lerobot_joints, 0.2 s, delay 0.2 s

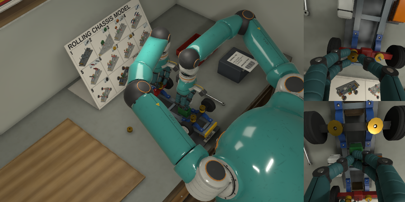R joints 120 54 -73 119 104 -90 -2, 391 -56 107, 0 0 -100, -8 100 0, 0, tips 0 -9 143, 12 3 143, -12 3 143. L joints 132 27 -90 67 -68 86 166, 533 -68 117, 0 0 -100, -17 99 0, 12, tips 0 15 145, 12 -15 146, -12 -13 146. Torso joints 403. Base. Camera -257 808 1315, 46 -49 -74, -73 -68 -1
{"right_j1.pos": 119.6, "right_j2.pos": 53.8, "right_j3.pos": -72.8, "right_j4.pos": 118.9, "right_j5.pos": 104.4, "right_j6.pos": -89.9, "right_j7.pos": -2.5, "right_grip.pos": 0, "right_thumb_x.pos": 0.0, "right_thumb_y.pos": -8.8, "right_thumb_z.pos": 143.3, "right_index_x.pos": 11.5, "right_index_y.pos": 3.2, "right_index_z.pos": 143.0, "right_middle_x.pos": -11.5, "right_middle_y.pos": 3.1, "right_middle_z.pos": 143.1, "left_j1.pos": 132.0, "left_j2.pos": 26.8, "left_j3.pos": -89.6, "left_j4.pos": 66.6, "left_j5.pos": -67.9, "left_j6.pos": 86.1, "left_j7.pos": 165.5, "left_grip.pos": 9, "left_thumb_x.pos": 0.0, "left_thumb_y.pos": 14.5, "left_thumb_z.pos": 144.9, "left_index_x.pos": 11.5, "left_index_y.pos": -15.5, "left_index_z.pos": 146.4, "left_middle_x.pos": -11.5, "left_middle_y.pos": -13.1, "left_middle_z.pos": 146.4, "t1.pos": 402.5, "forward.pos": 0.0, "left.pos": 0.0, "turn_left.pos": 0.0}

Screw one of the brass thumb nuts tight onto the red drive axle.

{"right_j1.pos": 119.0, "right_j2.pos": 53.5, "right_j3.pos": -73.2, "right_j4.pos": 119.0, "right_j5.pos": 103.7, "right_j6.pos": -89.2, "right_j7.pos": -2.4, "right_grip.pos": 0, "right_thumb_x.pos": 0.0, "right_thumb_y.pos": -3.7, "right_thumb_z.pos": 141.4, "right_index_x.pos": 11.5, "right_index_y.pos": 4.7, "right_index_z.pos": 144.1, "right_middle_x.pos": -11.5, "right_middle_y.pos": 4.6, "right_middle_z.pos": 144.2, "left_j1.pos": 129.5, "left_j2.pos": 26.3, "left_j3.pos": -85.0, "left_j4.pos": 65.4, "left_j5.pos": -71.5, "left_j6.pos": 89.0, "left_j7.pos": 119.3, "left_grip.pos": 0, "left_thumb_x.pos": 0.0, "left_thumb_y.pos": -4.6, "left_thumb_z.pos": 135.8, "left_index_x.pos": 11.5, "left_index_y.pos": 1.5, "left_index_z.pos": 139.4, "left_middle_x.pos": -11.5, "left_middle_y.pos": 2.9, "left_middle_z.pos": 139.4, "t1.pos": 402.3, "forward.pos": 0.0, "left.pos": -0.2, "turn_left.pos": 0.0}
